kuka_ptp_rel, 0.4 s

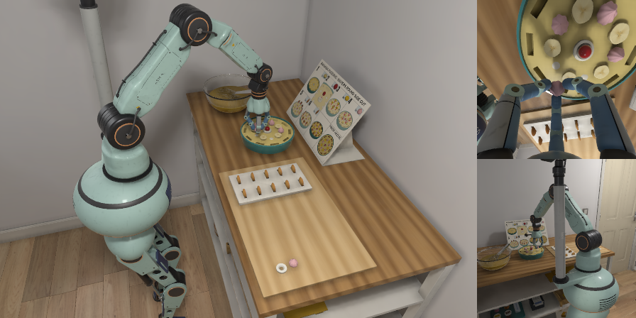R joints -18 36 96 -3 44 63, 503 160 98, 0 -1 -100, 72 -69 0, 22, tips 0 -18 146, 17 10 146, -17 9 146. Torso joints 320. Base. Camera 104 -980 921, 21 74 -63, 96 -27 0

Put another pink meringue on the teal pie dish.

PTP_REL {A1 -1.72, A2 1.80, A3 -1.76, A4 -0.16, A5 0.01, A6 1.84}
GRIP(7.4)
